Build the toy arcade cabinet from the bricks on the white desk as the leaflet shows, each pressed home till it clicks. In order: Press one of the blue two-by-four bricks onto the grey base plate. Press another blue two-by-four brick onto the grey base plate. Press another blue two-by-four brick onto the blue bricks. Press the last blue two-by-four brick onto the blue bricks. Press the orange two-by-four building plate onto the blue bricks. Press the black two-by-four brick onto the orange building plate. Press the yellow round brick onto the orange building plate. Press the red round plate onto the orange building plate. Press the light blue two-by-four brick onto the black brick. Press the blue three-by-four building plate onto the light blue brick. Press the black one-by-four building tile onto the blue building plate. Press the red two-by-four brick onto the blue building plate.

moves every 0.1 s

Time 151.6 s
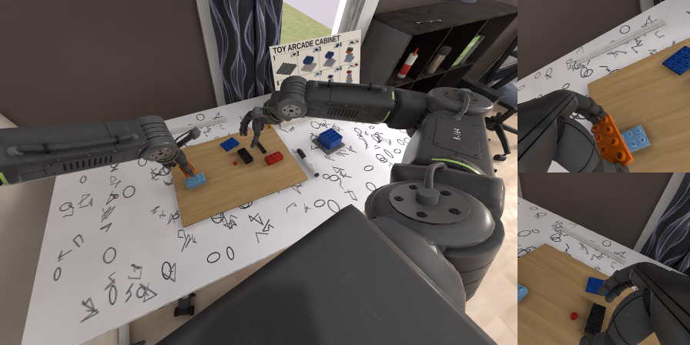C555 R493604358470592476454508589051t513508604i520571606m505571606r491534555l482533550e590559326 L447615336523597493562480424058t513495604i520424605m505424605r492465547l482465542e407537267 E467555

R507497505509498489500 L498507501507514516500e501513503
R507497505509498488500e494497505 L498509501506513515500e499518503
R507497505509498488500 L498512501506512513500e499522503
R508498505509499488500 L499516501504508509500
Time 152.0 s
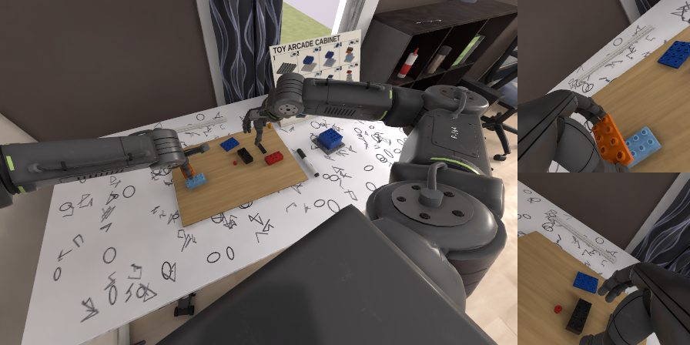C555 R496604360483597486453505588051t513508604i520571606m505571606r491534555l482533550e588559327 L445618337504600498551496414058t513495604i520424605m505424605r492465547l482465542e407542268 E467555

R509498506509499489500 L499520500
R509498506509499490500 L499519499
R508498506507499491500 L499517499
R507498505506499492500 L500514499
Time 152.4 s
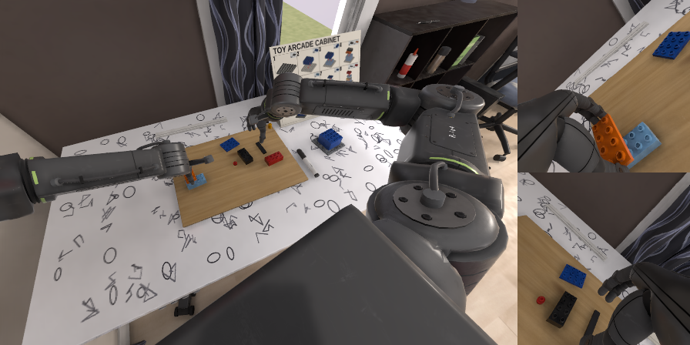C555 R499604363494600495453501588051t513508604i520571606m505571606r491534555l482533550e587559328 L445625338500600500548500412058t513495604i520424605m505424605r492465547l482465542e408547268 E467555

R506498504505499494500 L500510498
L500506498
R503499500502500498500
L499500499t500476497i500512500m499512499r499499500
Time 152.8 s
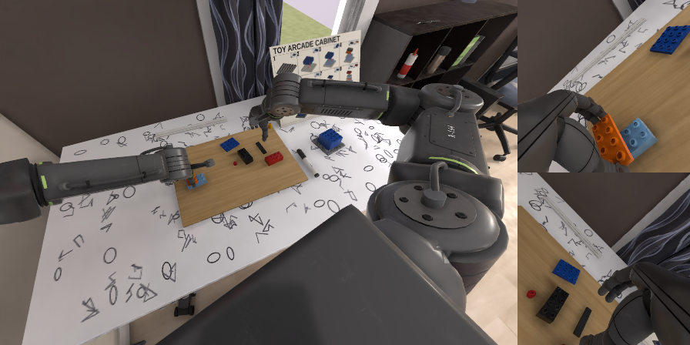C555 R501604364500600500452500588051t513508604i520571606m505571606r491534555l482533550e587559328 L445627338500600500548500412058t513495604i520424605m505424605r492465547l482465542e408549269 E467555

hold
hold
hold
L501502499
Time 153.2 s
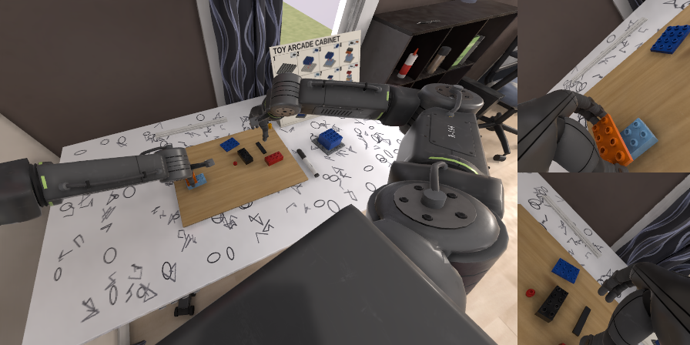C555 R501604364500600500452500588051t513508604i520571606m505571606r491534555l482533550e587559328 L445628338500600500548500412058t512495604i520424605m505424605r491464547l482465542e408549269 E467555

L501505499e500510500
Re499497501 L502508500
L501509501e501517500
L501508501
